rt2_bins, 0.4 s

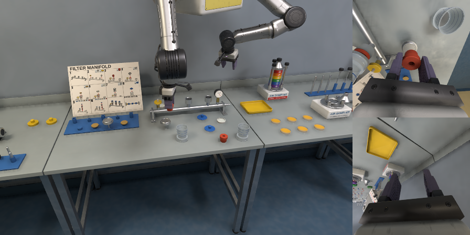R -10 -209 280, 9 -41 -91, 98 21 0, 53. L 62 197 156, 0 0 -100, -58 82 0, 38. Base. Camera -734 920 732, 61 -59 -52, -70 -71 -1

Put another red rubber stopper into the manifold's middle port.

0 128 128 128 128 128 128 110 127 122 129 128 128 128 255 128 128 128
